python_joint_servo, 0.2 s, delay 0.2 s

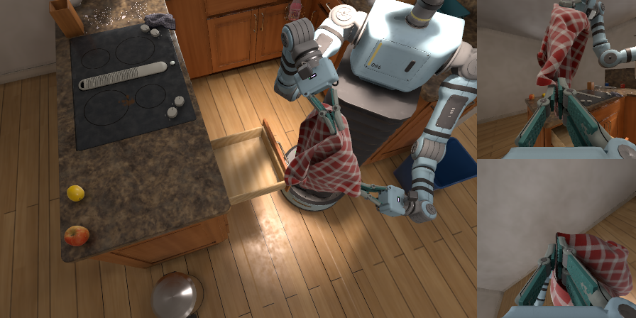R joints 74 12 98 61 -104 -142, 524 -109 1468, 60 72 -35, 40 -65 -65, 2. L joints 35 7 62 110 -79 95, 517 46 1213, 20 -94 26, -98 -21 0, 3. Torso joints 503. Camera 923 -159 1970, -39 -20 -90, -45 89 0
right.servo_j([1.287, 0.218, 1.705, 1.058, -1.808, -2.479])
right.gripper.move(0.002)
left.servo_j([0.611, 0.121, 1.088, 1.920, -1.385, 1.653])
left.gripper.move(0.003)
torso.move(0.503)

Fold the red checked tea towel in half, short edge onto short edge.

right.servo_j([1.291, 0.230, 1.704, 1.074, -1.798, -2.757])
right.gripper.move(0.000)
left.servo_j([0.609, 0.125, 1.094, 1.913, -1.385, 1.659])
left.gripper.move(0.000)
